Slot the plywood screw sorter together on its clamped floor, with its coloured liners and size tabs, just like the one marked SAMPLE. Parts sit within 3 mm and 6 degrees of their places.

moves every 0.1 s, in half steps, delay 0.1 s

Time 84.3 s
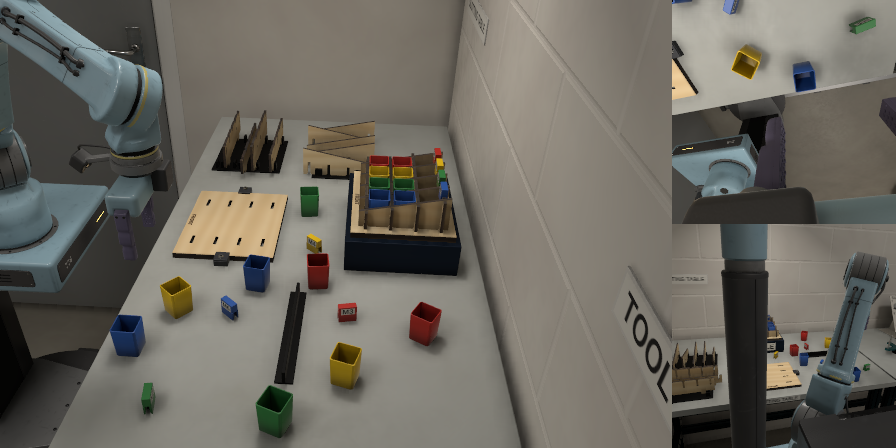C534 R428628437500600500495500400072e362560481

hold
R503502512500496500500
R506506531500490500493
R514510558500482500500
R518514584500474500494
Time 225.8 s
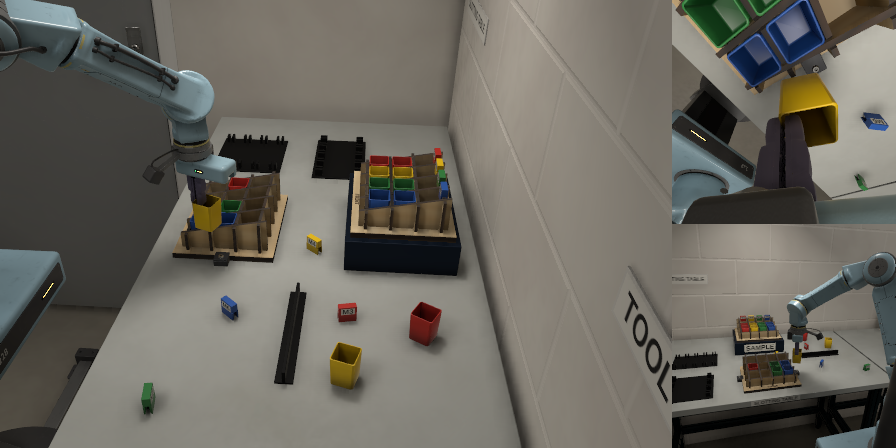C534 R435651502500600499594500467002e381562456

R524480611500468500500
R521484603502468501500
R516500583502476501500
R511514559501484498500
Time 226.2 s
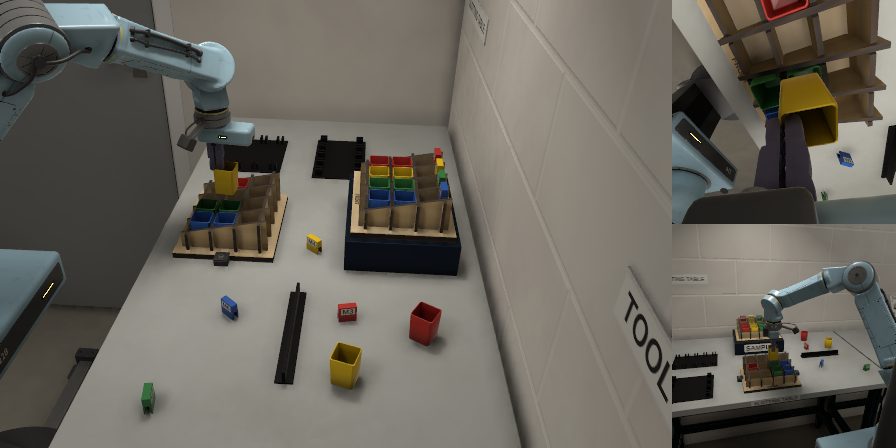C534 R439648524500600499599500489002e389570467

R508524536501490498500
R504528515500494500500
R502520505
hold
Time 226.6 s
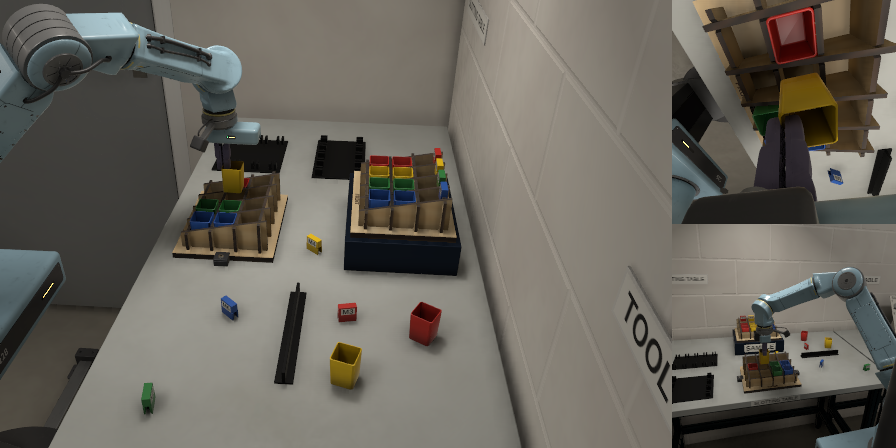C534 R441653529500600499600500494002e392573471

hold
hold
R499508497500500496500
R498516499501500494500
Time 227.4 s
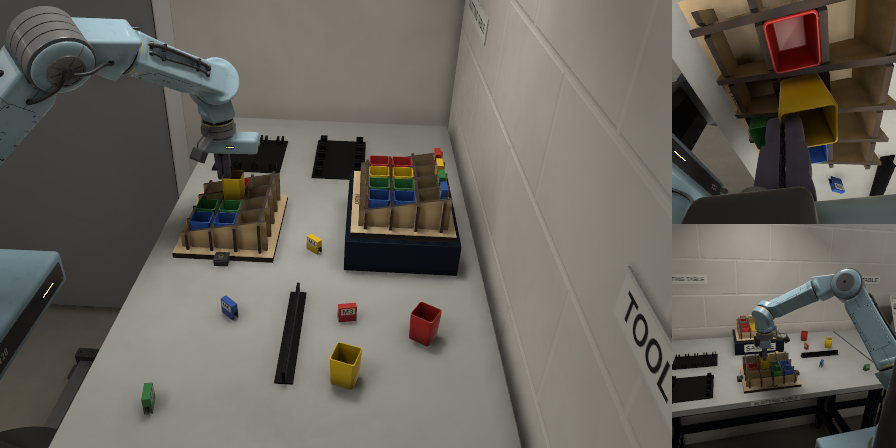C534 R440660529503600499600497494002e393574472

R500534500
R499532502
R500526500
R500522500
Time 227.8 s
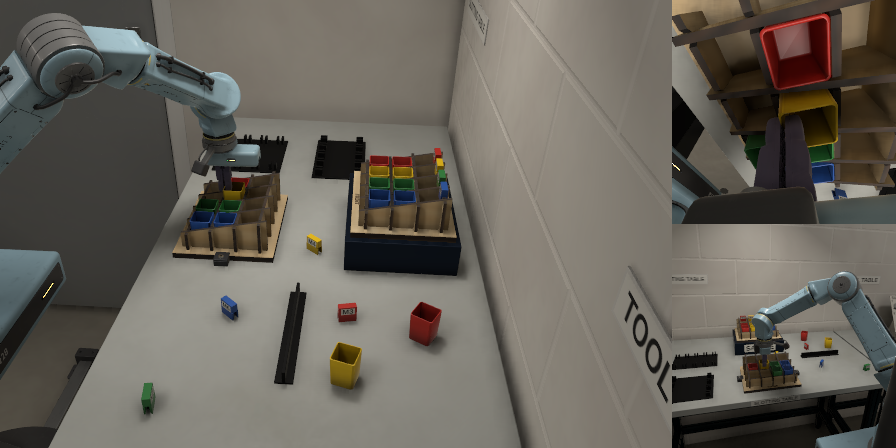C534 R440666529503600499600497494002e396577473

R500518500
R498514499
hold
R500502500
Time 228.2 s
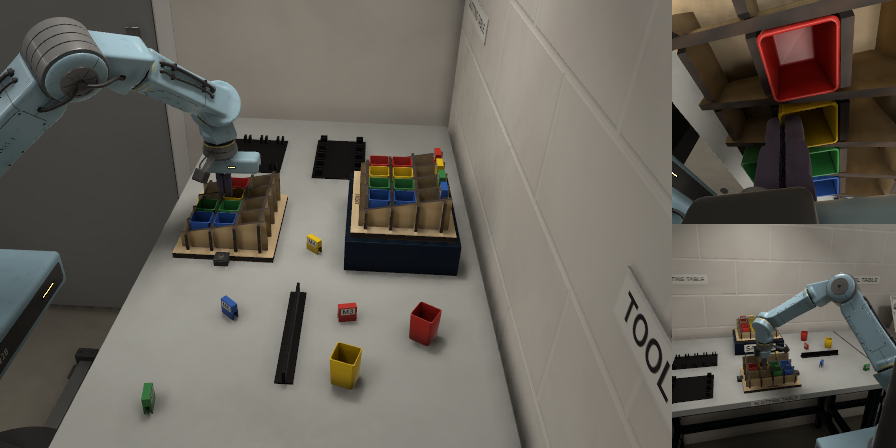C534 R440669529503600499600497494002e396578473

hold
hold
R500504500500500500510
R500504500500500500507
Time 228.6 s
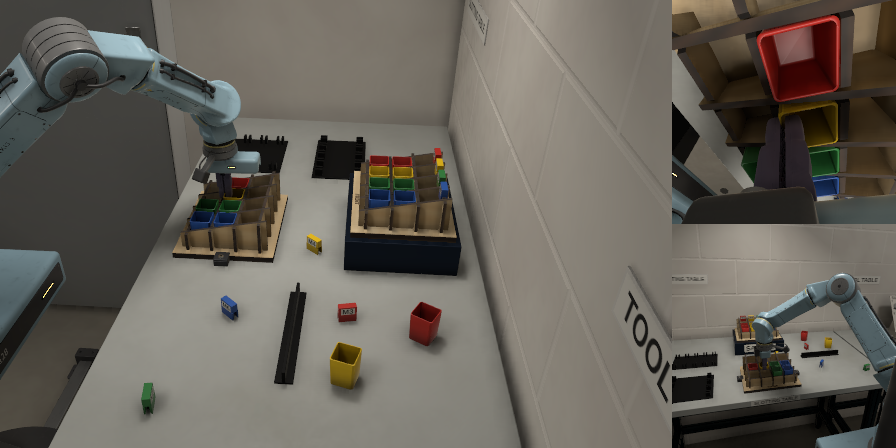C534 R440669529503600499600497494003e397578473

hold
hold
R500500500
R498486499
R499468497
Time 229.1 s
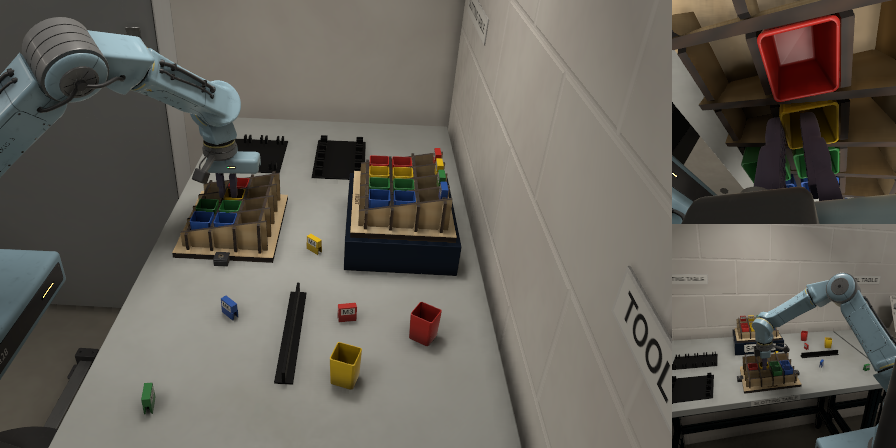C534 R440669529503600499600497494013e396577473

R507456490496496500500
R519460476493492501500e497494488
R541474455489486500500e507504483
R562488433483480499500e517514486
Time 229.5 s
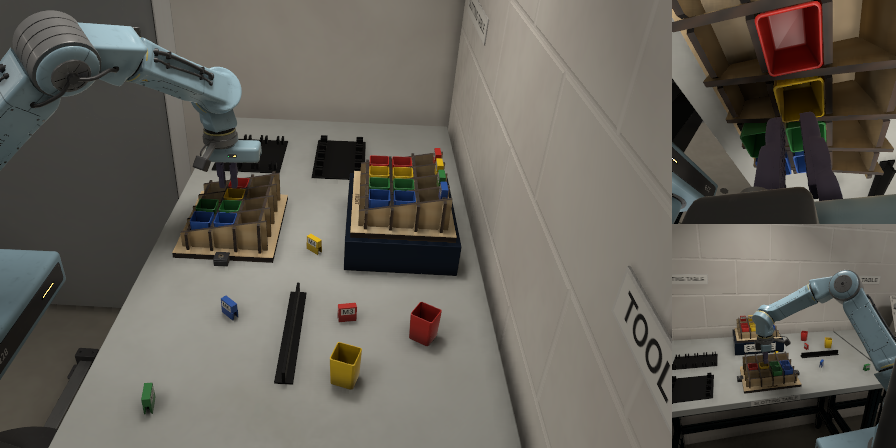C534 R443661526503600496600497498013e395576470

R574500419478474499500
R583504409475470498500
R587504405473470497500
R589504405474470495500
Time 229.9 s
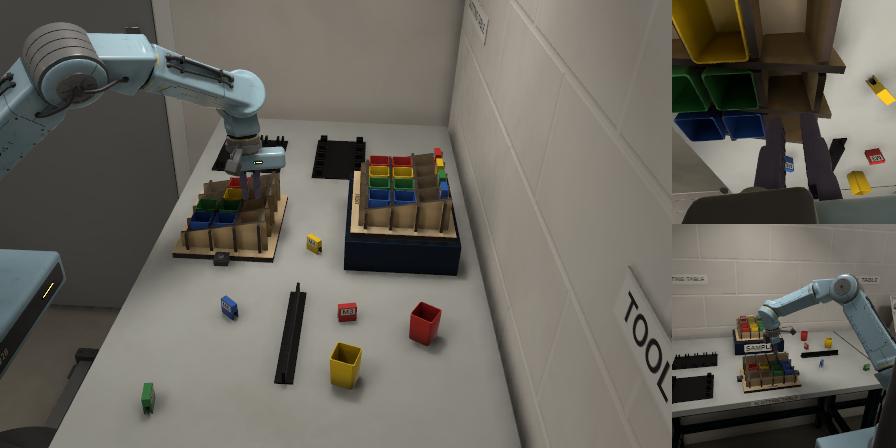C534 R460660507507598480598497519013e400581468

R588504407476470494500
R590502404475468492500
R591502406476468490500
R591502406477468488500
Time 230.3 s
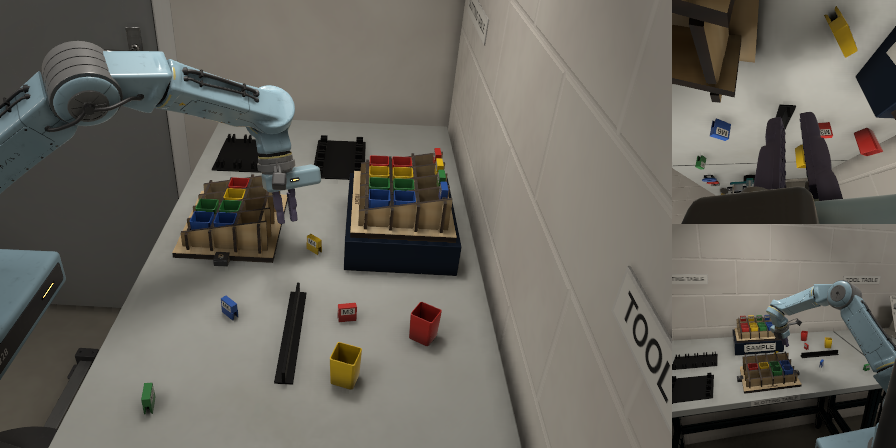C534 R479661487518592465591498542013e405587465

R590504408477470488500
R592502407478470486500
R592502409479470484500e524534465
R591502411479470482500
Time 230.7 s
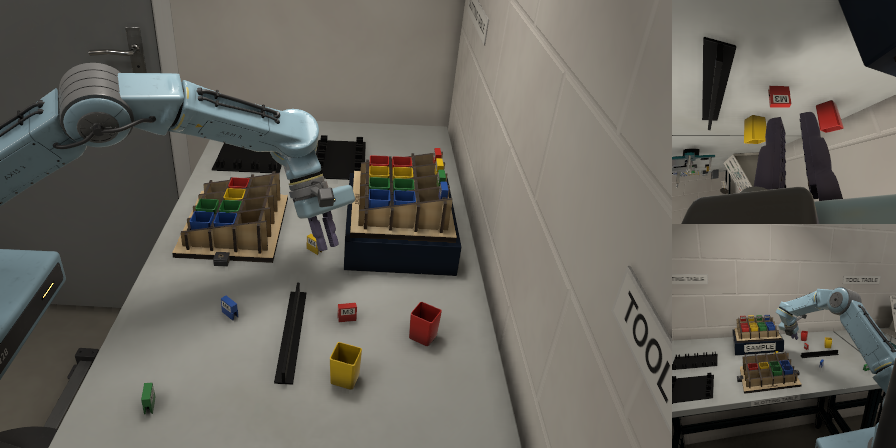C534 R499661466534583456579500561013e411594459

R593502411482468481500
R592502413483468479500
R580502421486472481500
R567506435489476484500
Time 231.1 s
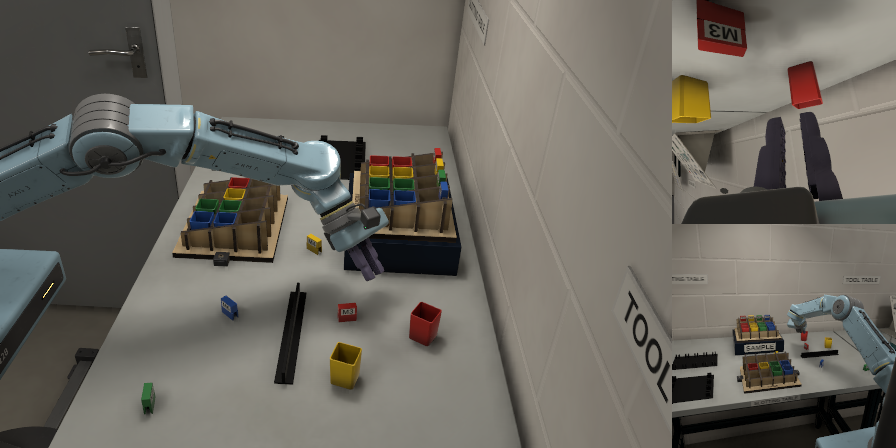C534 R519661447555571455564500577013e416603451

R548512455492484488500
R527514477497490492500
R512510492
hold
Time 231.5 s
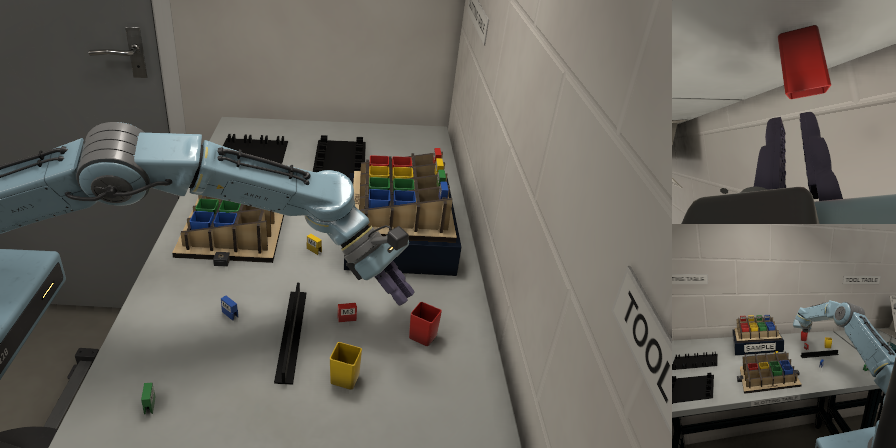C534 R528664439564565458555500583013e418609448

hold
hold
R508502497498500499500
R515504491
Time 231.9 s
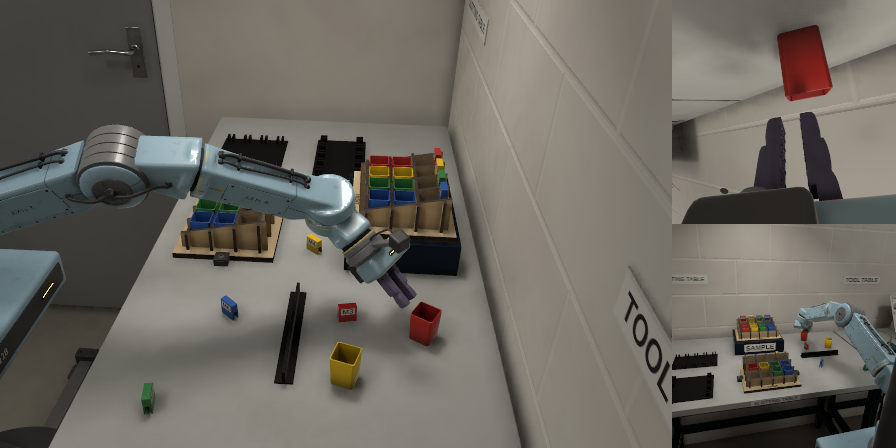C534 R528664439564564458555500584013e418610448

R521506487
R522504484
R522506485
R516510489
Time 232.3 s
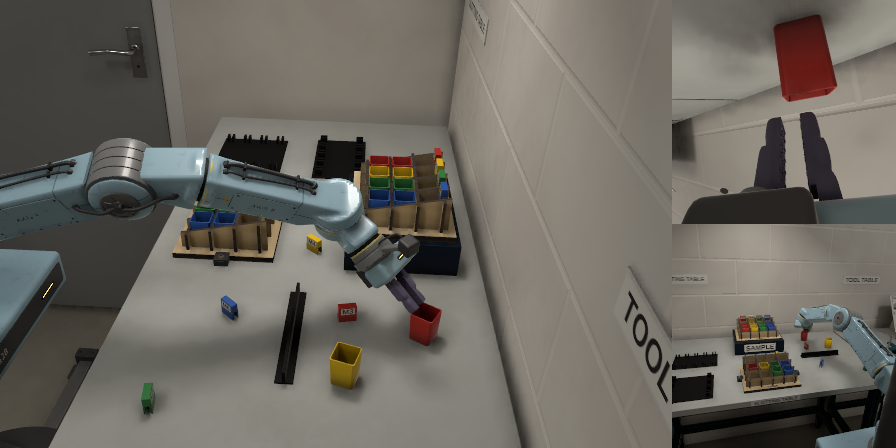C534 R532665436564564458555500584013e421617448

R508524497
R504534502
R503528503
R503514503
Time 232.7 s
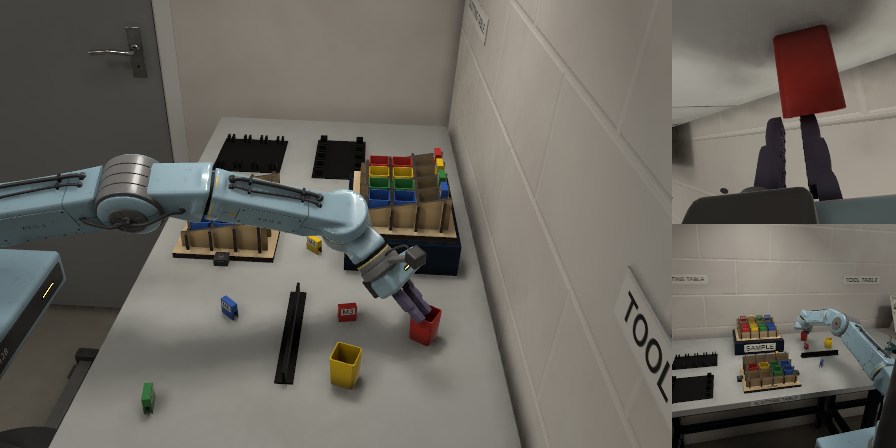C534 R534670435564564458555500584013e422622448

R503506503
hold
hold
hold
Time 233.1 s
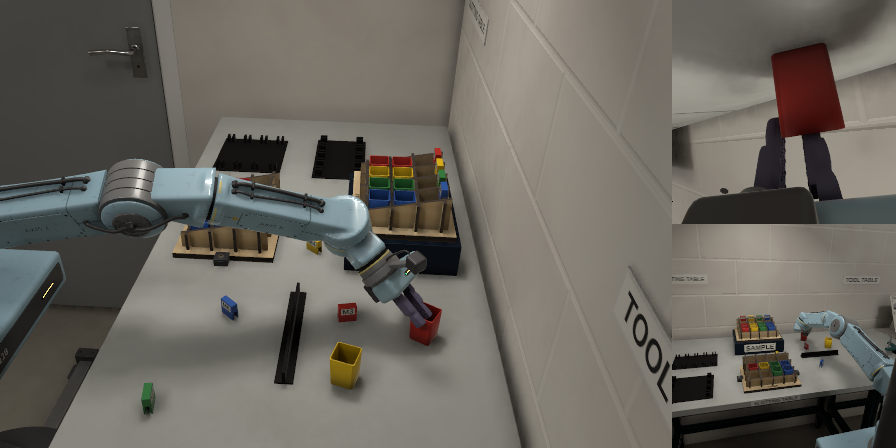C534 R535671436564564458555500584013e422623449

R500500500500500500487
hold
hold
hold
hold
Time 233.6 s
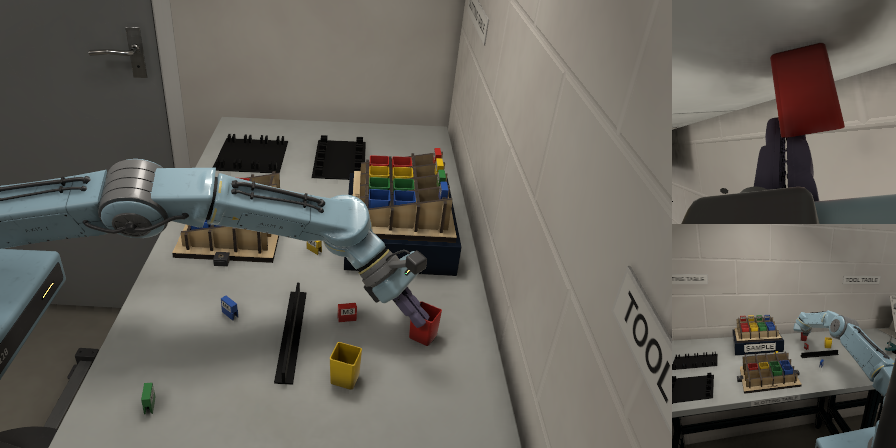C534 R535671436564564458555500584002e422623449

hold
R500490500
R500474500
R494454504500502500500
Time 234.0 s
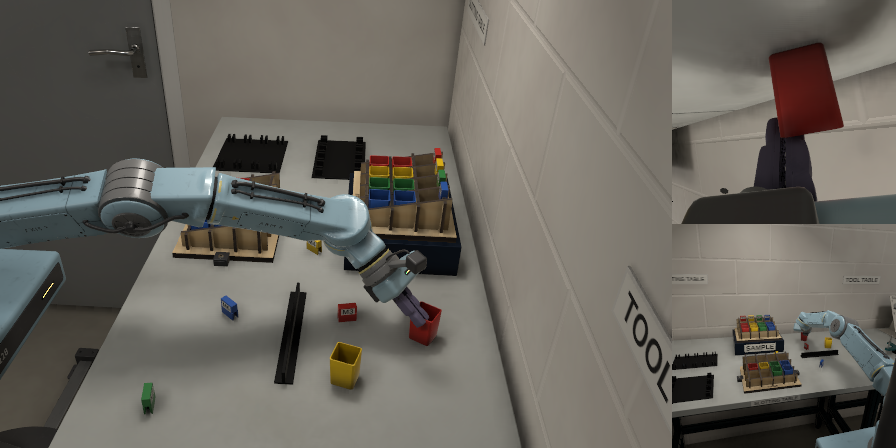C534 R535670436564564458555500584002e422622449

R486442513500504500500
R473444528500508500500
R457458545500514500500e479436519
R442474560500518500500e474432530
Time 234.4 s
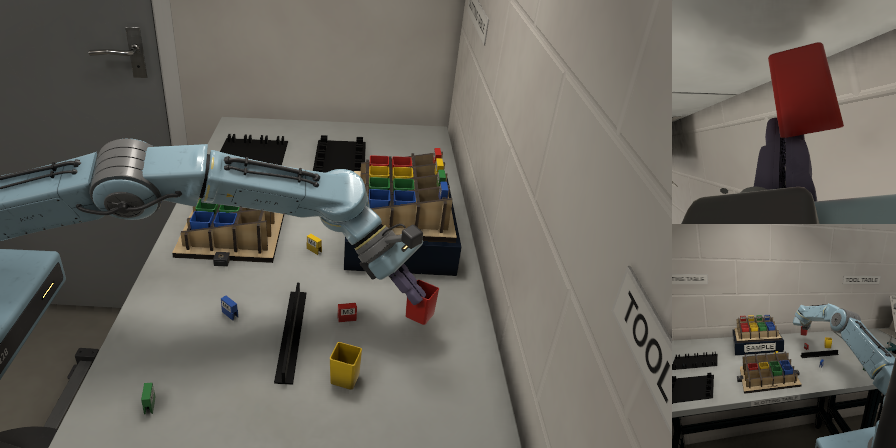C534 R530659440562564455559500581002e418610451

R427482573500522500500
R419486583500524500500
R415490585499526502500
R413490585499526502500
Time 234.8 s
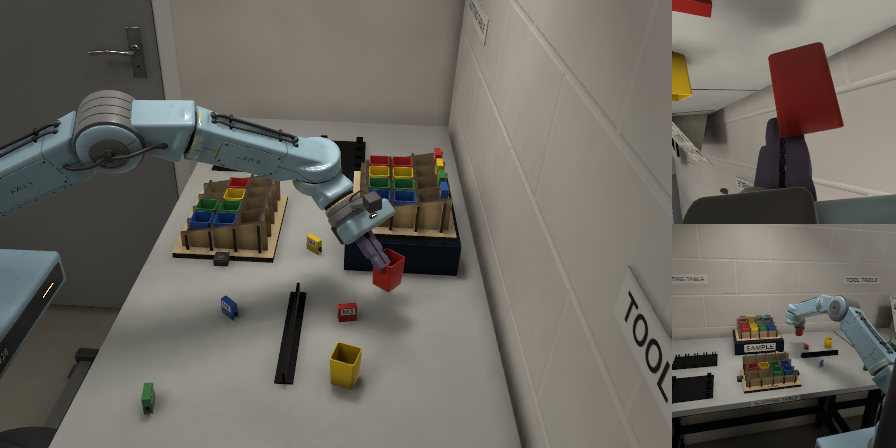C534 R514655456555564446571499571002e411596463

R412490588500526500500
R412488588500526500500
R414490587499526502500
R414490589499526502500e473486558
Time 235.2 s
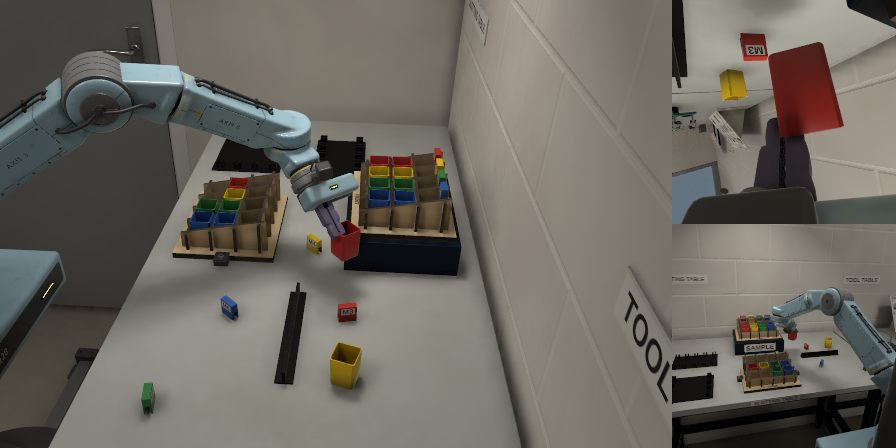C534 R495652475544564437583499556002e404588477

R414490589499526502500
R414490587500526500500
R413490591500526500500
R412490588499526502500
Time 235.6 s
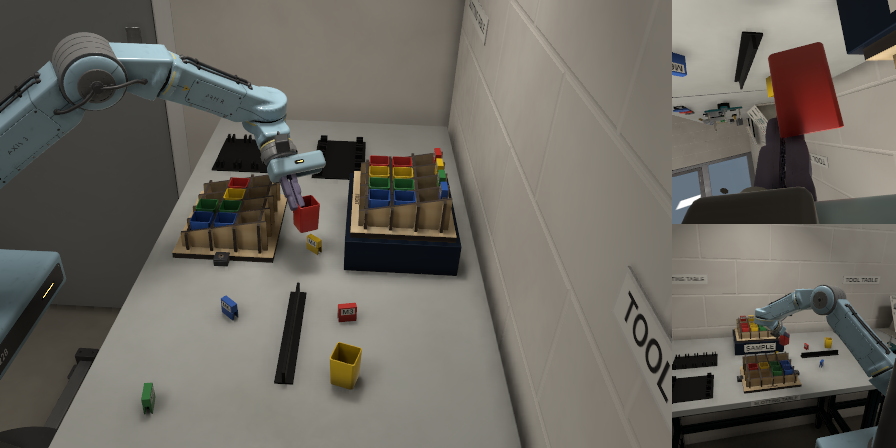C534 R476650494531564430592499540002e397586489

R411490590499526502500
R413490591500526500500
R413490591500526500500
R411492590499526502500e473514558
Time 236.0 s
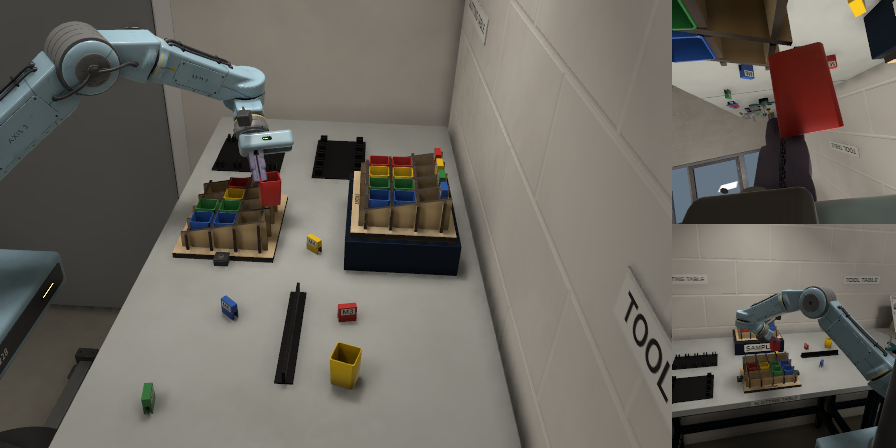C534 R457647513517564425598499522002e390586503

R413490591499526502500e474518556
R416494588500526500500e471522557
R424502580500522500500
R437514564499518502500
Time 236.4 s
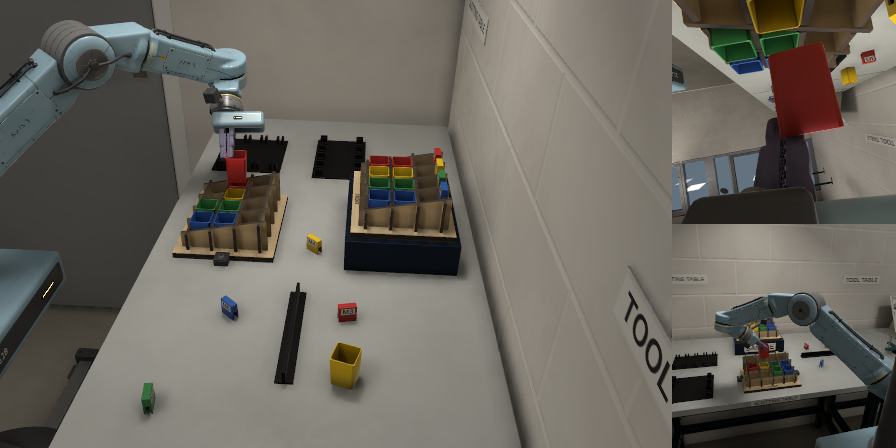C534 R438646531503564423600499503002e383590514

R453530547499514502500
R472540529500508500500
R487540514500504500500
R495530507502502501500
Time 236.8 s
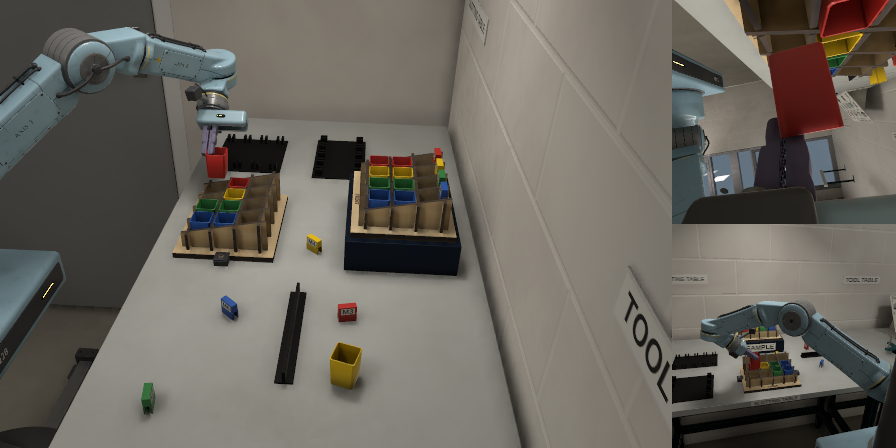C534 R430652540496564423600500495002e383596520

R499514502
hold
hold
R500500500
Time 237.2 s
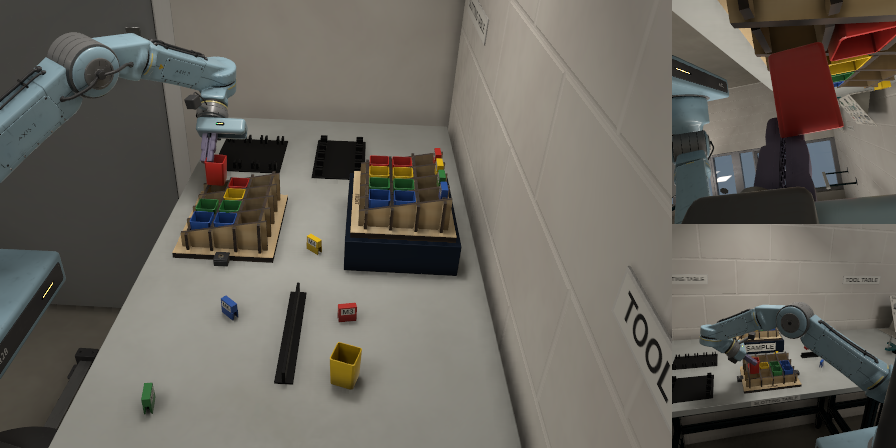C534 R429655541496564423600500494002e383596520

R498504499
R498514499499500497500
R498522499
R498530499
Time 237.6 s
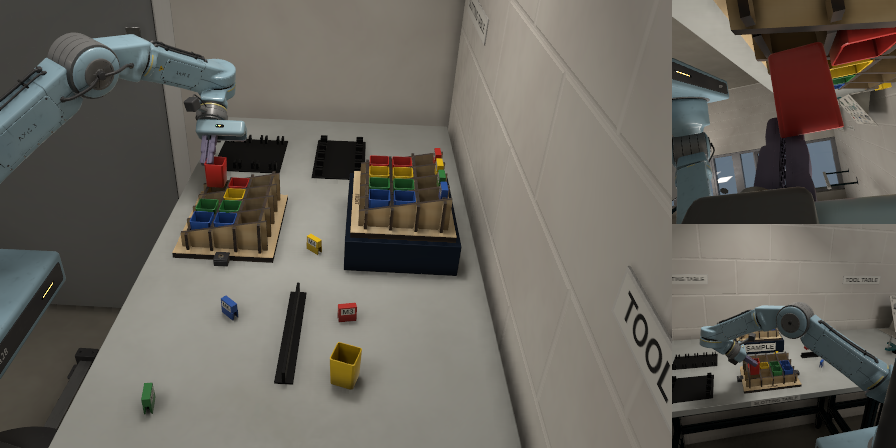C534 R429658541496564423600499494002e384597520

R500534500
R500534500
R500530500
R500526500
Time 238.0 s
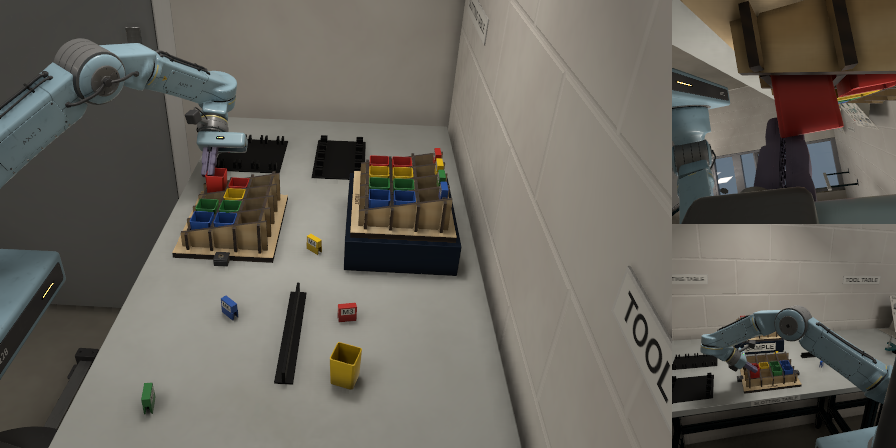C534 R429665540496564423600499494002e386600520

R500522500
R500518500
R500512500
hold
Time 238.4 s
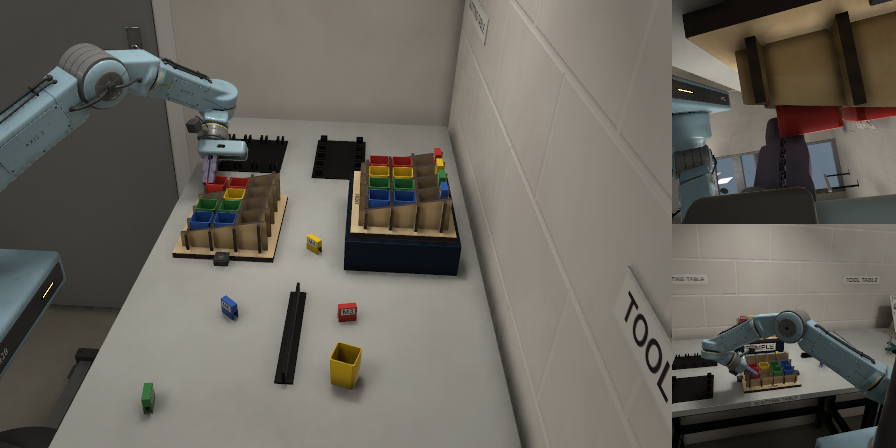C534 R429669540496564423600499494002e386602521

hold
R500502500500500500510
R500502500500500500507
hold
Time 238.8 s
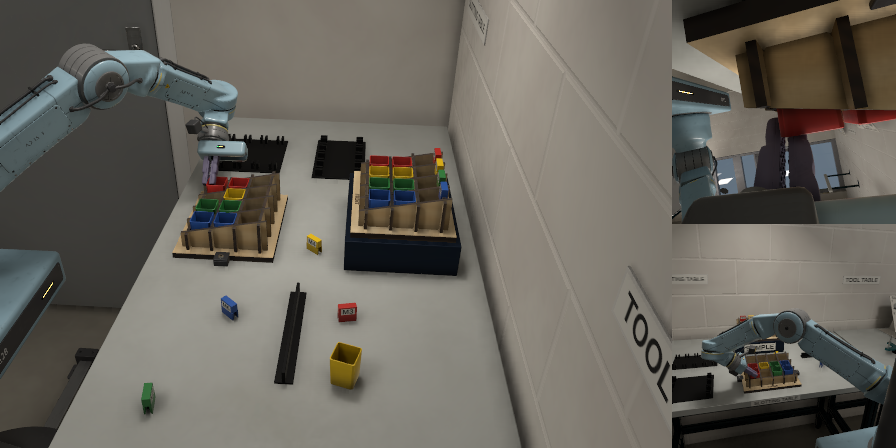C534 R429669540497564423600498494015e386602521

hold
R500492500
R498474499
R499458493
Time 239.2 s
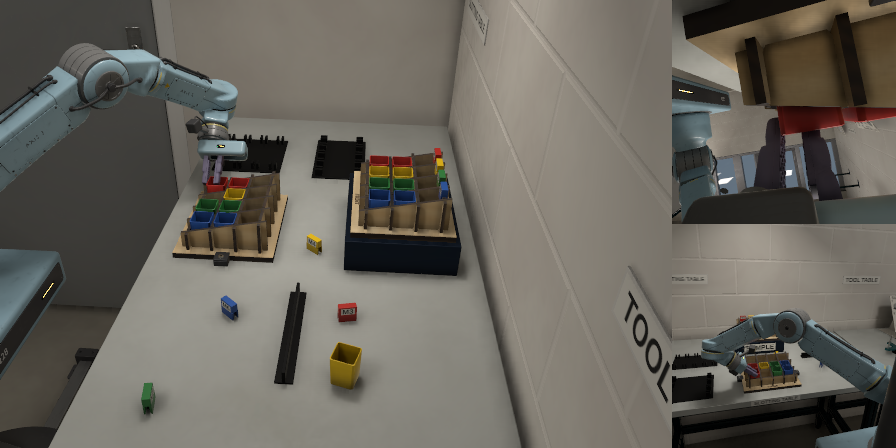C534 R429666540496564423600499494013e386600520

R505450485504502500500
R517456466509504499500e510458456
R528474445513504499500
R540492423518504499500
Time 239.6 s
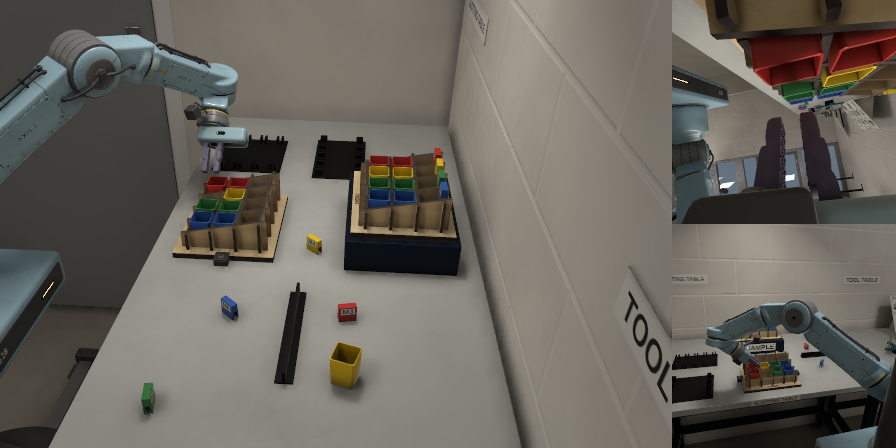C534 R432658533495569427600499492013e387592512

R547500407525506498500
R553502397528508497500
R554504395528508497500
R553506399528506497500
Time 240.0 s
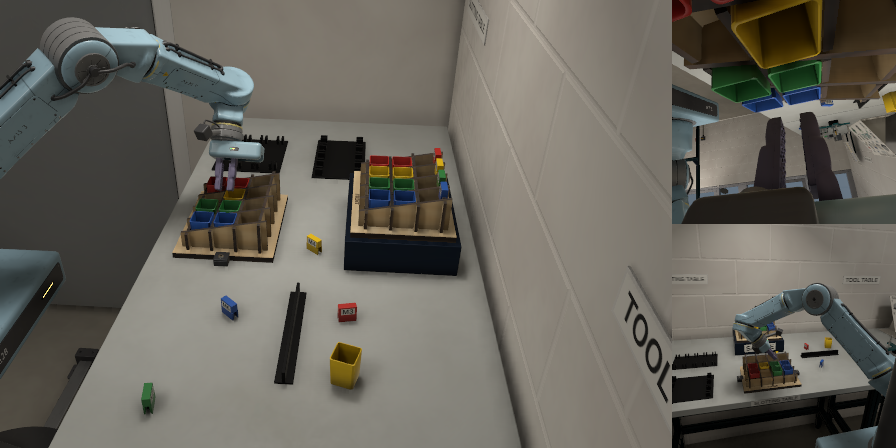C534 R443658512493581442599499487013e393582491

R554504395528506497500
R555502393527508494500
R553504397527508494500
R554504395527506494500e512494403
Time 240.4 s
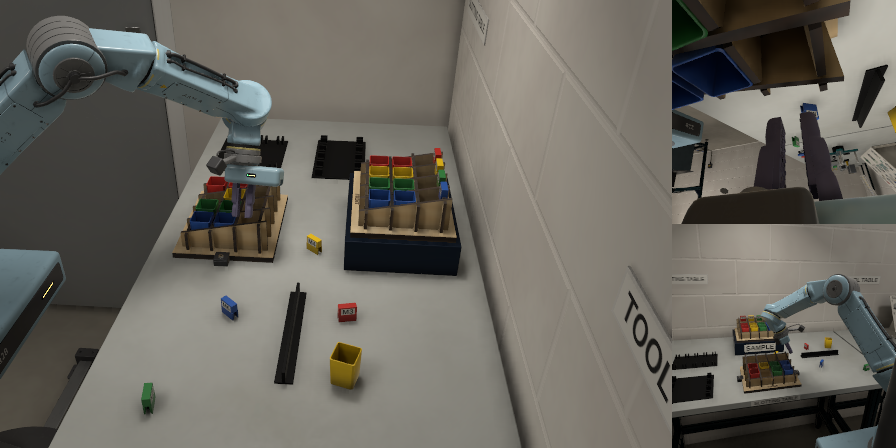C534 R455659489494591460598499482013e396577471

R557504394528506495500
R556504396528506495500
R557504394527506494500
R555504393527508494500
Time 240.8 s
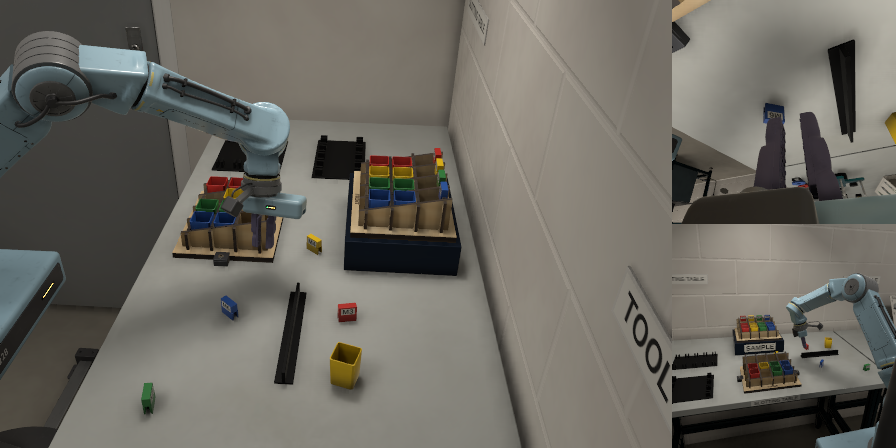C534 R468660466496598479597499477013e399579450

R555502393527508492500
R556502396527506492500
R556502396525506491500
R556502396525508491500
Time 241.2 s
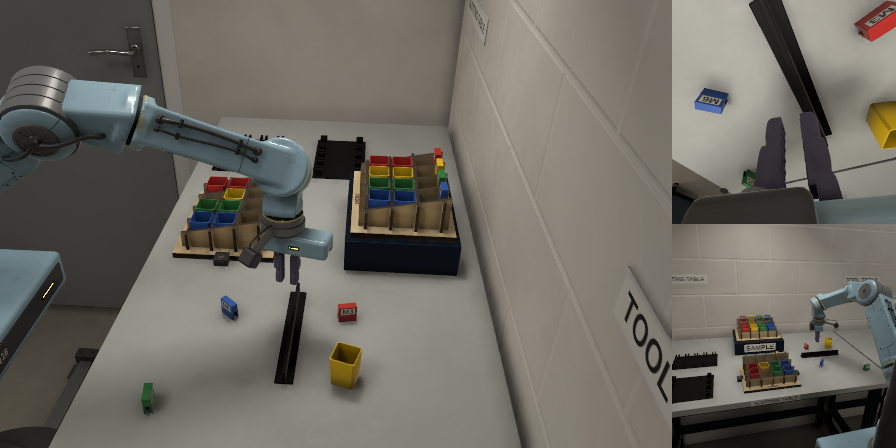C534 R480661443501600500596499472013e403586433

R556502396525508491500
R554504399525506493500
R549502412523506492500
R537502429518504495500
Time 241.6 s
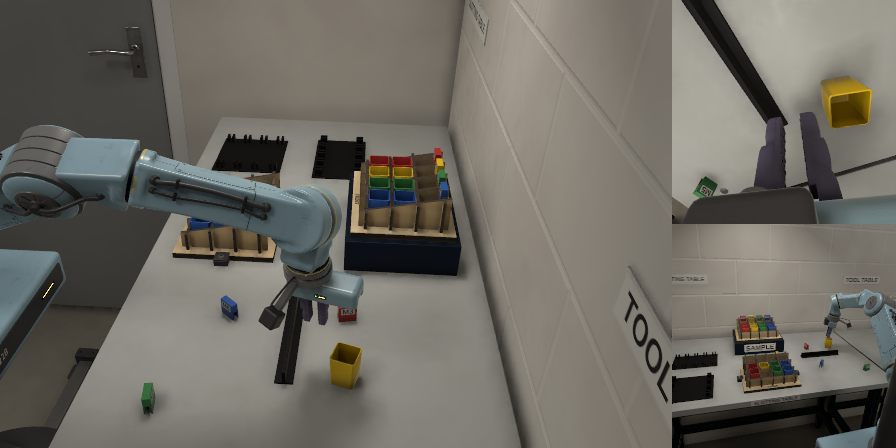C534 R492661421506598518594500467013e408602420

R527502448512502497500
R517502470508502497500
hold
hold
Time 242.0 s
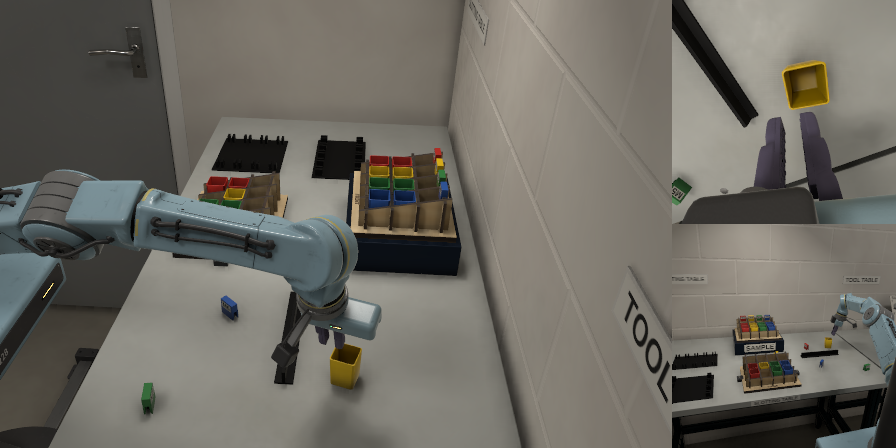C534 R496661414509597524594500466013e411611417

R500500500
hold
R502504505
R504512515
R506522522
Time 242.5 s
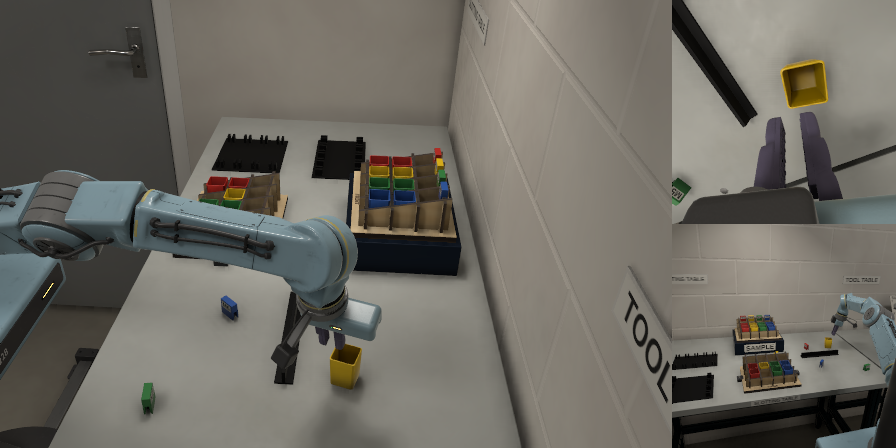C534 R496662415509597524594500466013e412611418

R508528523
R506534516
R503540508
R504536502
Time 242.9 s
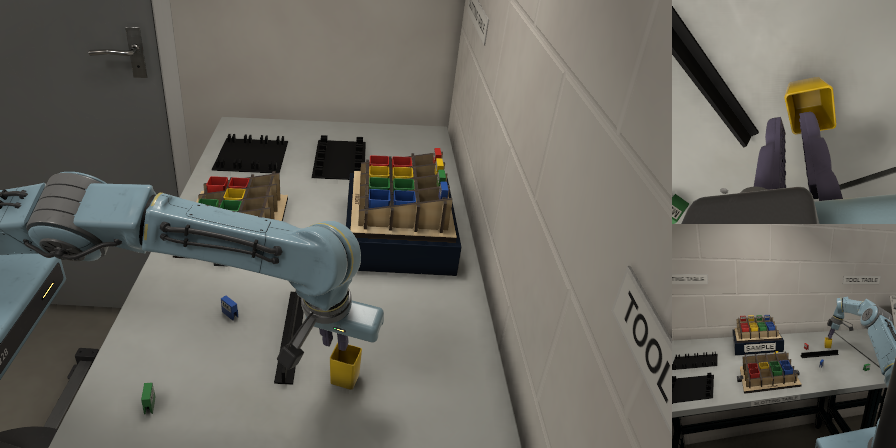C534 R497668419509597524594500466013e413613418

R505522498
R505508498
R503502499
hold
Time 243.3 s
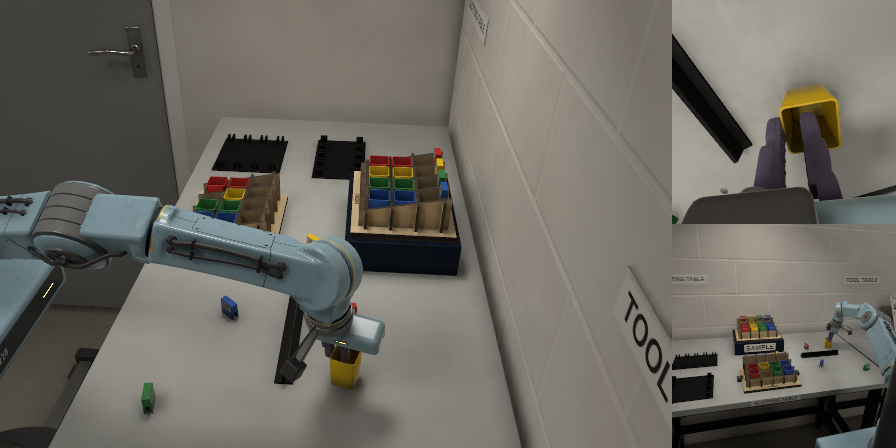C534 R498672418509597524594500466013e414616418

hold
hold
R500500500500500500487
hold
hold
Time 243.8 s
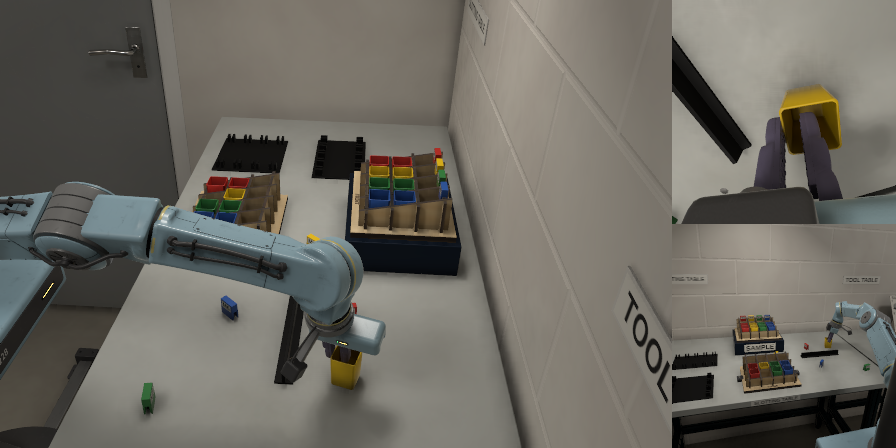C534 R498673418509597524594500466009e414616419

hold
hold
hold
R499490502
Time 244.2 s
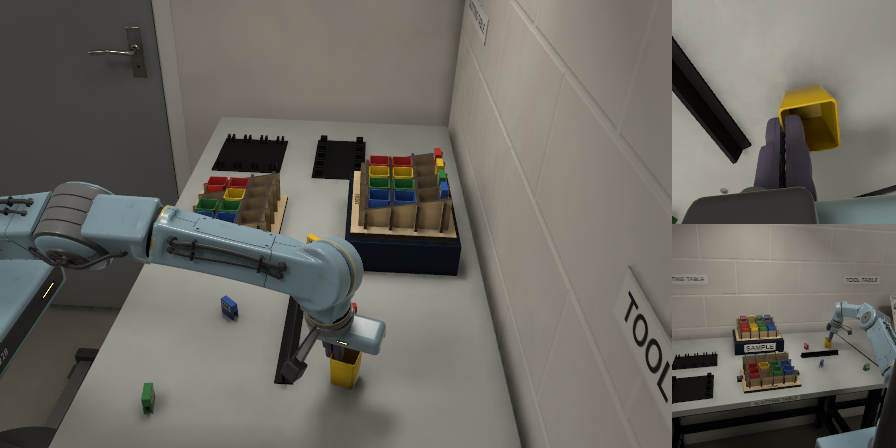C534 R498672418509597524594500466002e414615418

R499472502
R494452508498498499500
R486444522
R474446541500496500500e472436499
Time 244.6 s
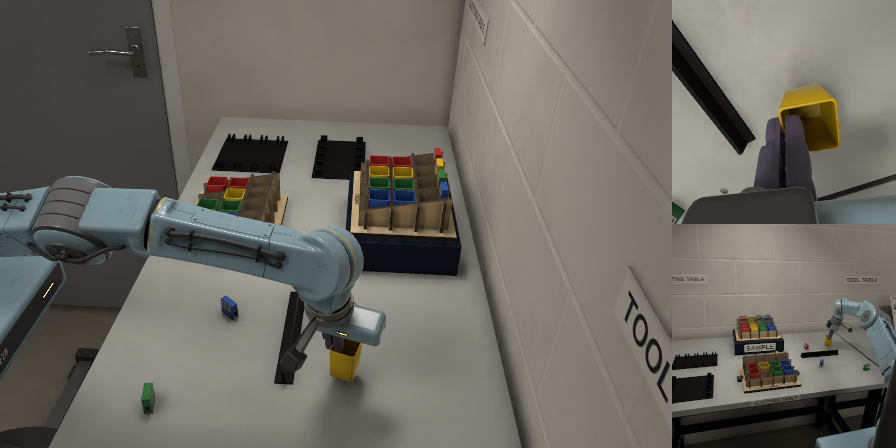C534 R497665420509597524594499467002e412609420

R460462561
R451476579500494500500
R441480596500492500500
R437482606500492500500
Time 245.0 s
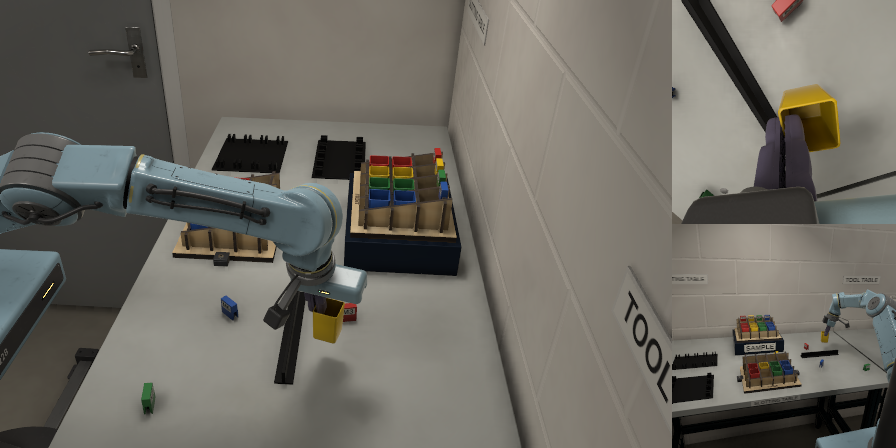C534 R488658434508597524595499470002e403592421

R434482609502492501500
R431482610502492501500
R434484607500492500500
R434484609500492500500
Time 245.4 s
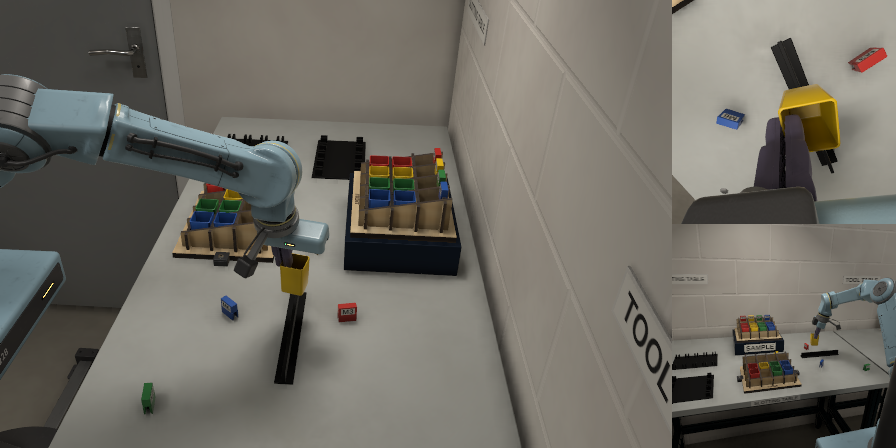C534 R473654458507597525597499476002e394578428

R432484612499492502500
R433484610499492502500
R434484609500492500500e476468540
R432484606500492500500e476472540
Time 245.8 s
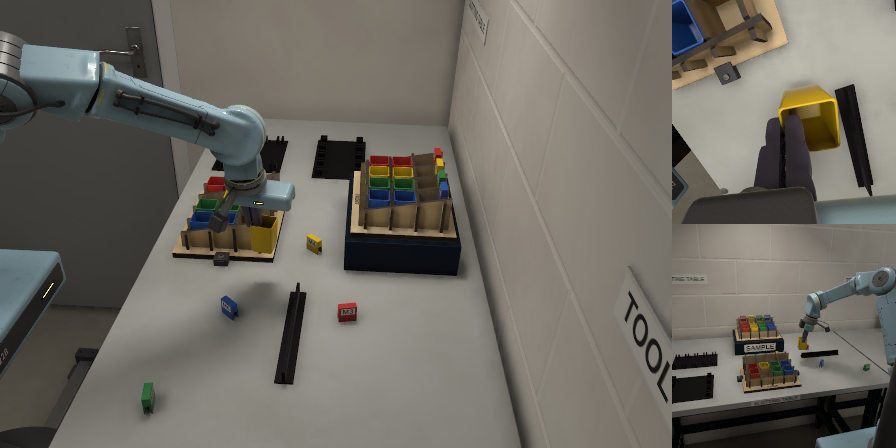C534 R458651482505597525598500482002e388569438

R434484607502492501500
R432484612502492501500
R433484610500492500500
R434488607500492500500
